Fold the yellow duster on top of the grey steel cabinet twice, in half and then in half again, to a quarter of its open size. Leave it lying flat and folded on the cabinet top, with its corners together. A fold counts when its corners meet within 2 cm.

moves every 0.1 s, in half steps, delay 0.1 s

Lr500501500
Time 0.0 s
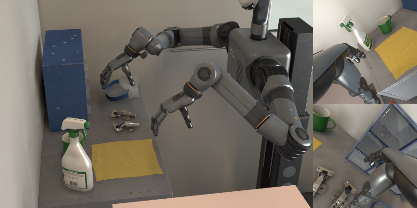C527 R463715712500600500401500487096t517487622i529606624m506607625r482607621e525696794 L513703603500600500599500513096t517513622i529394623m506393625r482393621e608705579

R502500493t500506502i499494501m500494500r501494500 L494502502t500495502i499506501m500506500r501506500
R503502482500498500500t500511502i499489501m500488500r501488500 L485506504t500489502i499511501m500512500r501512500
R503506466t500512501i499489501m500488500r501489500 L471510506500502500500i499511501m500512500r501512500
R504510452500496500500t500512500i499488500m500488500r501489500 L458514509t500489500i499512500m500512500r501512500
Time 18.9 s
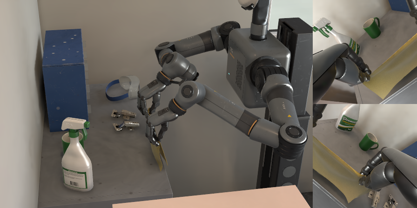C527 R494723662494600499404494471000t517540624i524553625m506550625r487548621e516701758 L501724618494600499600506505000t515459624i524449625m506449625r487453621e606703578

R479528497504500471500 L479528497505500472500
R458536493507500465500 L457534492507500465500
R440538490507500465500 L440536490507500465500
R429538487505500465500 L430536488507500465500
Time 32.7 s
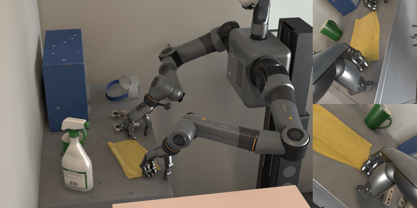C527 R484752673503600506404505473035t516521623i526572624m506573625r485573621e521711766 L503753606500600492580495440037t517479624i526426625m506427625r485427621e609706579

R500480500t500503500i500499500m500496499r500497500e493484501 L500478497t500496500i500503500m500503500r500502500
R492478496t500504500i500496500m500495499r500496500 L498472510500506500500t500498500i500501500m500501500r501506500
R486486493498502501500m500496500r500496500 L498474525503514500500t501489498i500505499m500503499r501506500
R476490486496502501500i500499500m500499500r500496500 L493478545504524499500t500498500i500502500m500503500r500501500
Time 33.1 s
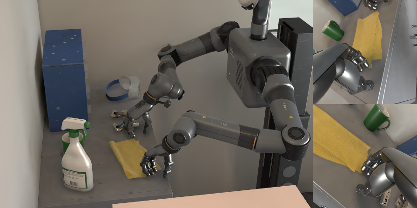C527 R484749672503600506404505473031t516523623i526571624m506570624r485570621e520709766 L503749605500600492579495439032t517477624i526428625m506429625r485429621e608704579

R466490481494502502500t501512497i500495499m500497499r500499500 L490482563506532498500t500493498i500504499m500503499r500500501
R463492481494504502500t500502500i500499500m500499500 L488494570507534496500t501484496i499509498m500506499r500499500
R466496481494504502500t501508498i500495499m500497499 L488506567509532498500t500499500i500501500m500501500
R476502486494502502500t500495502i500501501m500501501 L493514550507524499500t500495499i500503500m500502500
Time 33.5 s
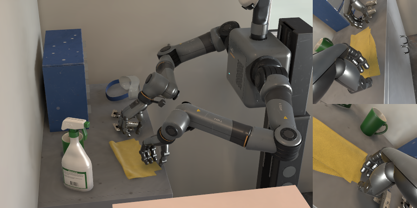C527 R477747669502600503403503475019t517531622i525567624m506567624r486568621e519708763 L501746617500600495564496423017t517467622i525434624m506433624r485431621e601706579

R488508492t500495501 L497516531504518499500t499511503i500496502m500498501
R496506498 L500512513i500497501
R499502498
Lt500503500
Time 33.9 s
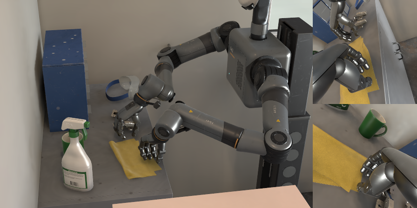C527 R474748667502600501403502476025t517526623i525568625m506568625r486568621e519708761 L500749625501600498553498415022t517471623i525433625m506433625r485431621e596709581

hold
R501500502
R514498504502500499500 L503500497497500503500
R529498504504500499500 L505502493494500505500
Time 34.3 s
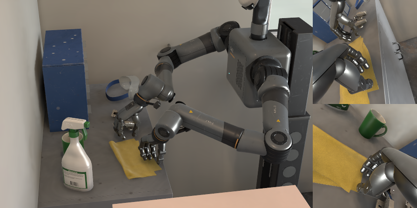C527 R474748667502600501403502476026t517526623i525568625m506568625r486568621e519708761 L500749625500600499553499415026t517474623i525432625m506432625r485431621e596709581

R549498506507500496500 L508504491490500506500
R560500507509502495500 L511504488486500509500
R549504506509502495500e500500497 L509504489488500507500
R532512504507500496500 L505504493491500505500
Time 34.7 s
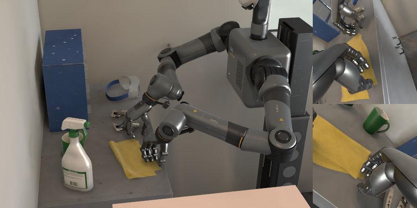C527 R485748668504600506403505477026t517525623i525568625m506568625r486568621e520710761 L502750622495599491553495415026t517474623i525432625m506432625r485431621e599708580

R514518501 L500510497
R503520500 L500516500498500501500
R500516500 L500516500
R501510502 L502512499
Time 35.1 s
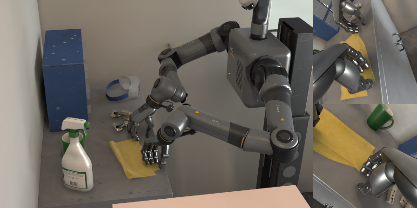C527 R487752668505600508403507477026t517525623i525568625m506568625r486568621e520710761 L502752621493599488553493416026t517474623i525432625m506432625r485431621e601707580

R500508503
R497506505
R495506509
R493506514
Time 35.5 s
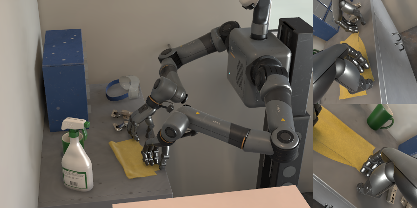C527 R487752669505600508403506476025t517525623i525567625m506568625r486568621e520711761 L502753621493599488553494416026t517474623i525432625m506432625r485431621e601708580

R492506515 L500504500
R493506514i500502500
R495506509
Ri500503500
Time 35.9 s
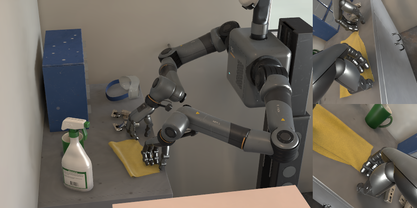C527 R486752671505600508403506477025t517526623i525566624m506568625r486568621e520711764 L502753621493599488553494416026t517474623i525432625m506432625r485431621e601708580

Ri500503501
R498504501
Ri500504501
R495504504
R492504506
R492504509i500504501
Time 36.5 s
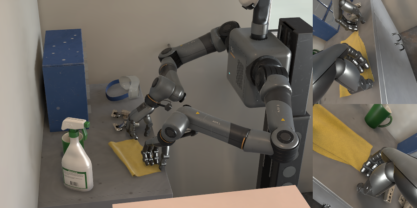C527 R486752672505600508403507476025t517526623i525568624m506568625r486568621e520711764 L502753621493599488553494416026t517474623i525432625m506432625r485431621e601708580

R492504509
R495502507 L500502500
R498498504 L500496500
R498486501 L500482500
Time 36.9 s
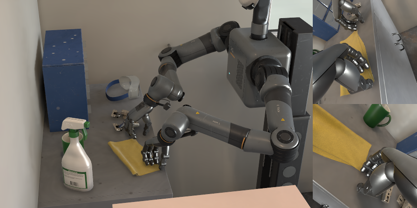C527 R485752673505600508403507476026t517526623i526569625m506568625r486568621e520711765 L502753621493599488553494416026t517474623i525432625m506432625r485431621e601708580

R498472501i500500501 L498468501t500503500i500497500m500497500r500498500
R500462503i500498500 L494468505t500505500i500495500m500495500r500495500
R498456504498502501500i500497499 L486474512503502497500
R492444515498502504500e492476515 L474476519505506496500
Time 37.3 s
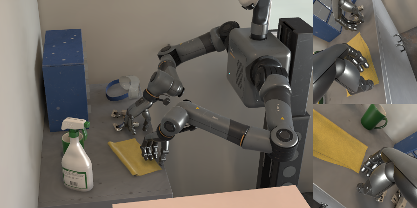C527 R484746674505600508403507477027t517526623i526570625m506568625r486568621e520709765 L501747622493599488553493416033t517478623i526428625m506429625r485428621e600706579

R482434528497504505500e492470528 L463478528506508495500
R473434543494504505500 L457480533507508496500
R468440553494504505500 L455486537507508496500
R464450564495504504500 L455492540507508496500
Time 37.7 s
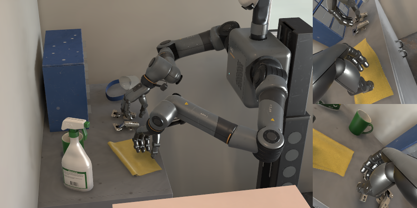C527 R480732680501600504402502479026t517525623i525568624m506568625r486568621e519704771 L494743628496600493548496413035t517479623i526427625m506427625r485426621e589708581

R461458566495504504500 L454496538507506496500
R460466567495504504500 L455500537506506498500
R462474563495504504500 L460504536506506498500
R471482550 L469504528506506498500
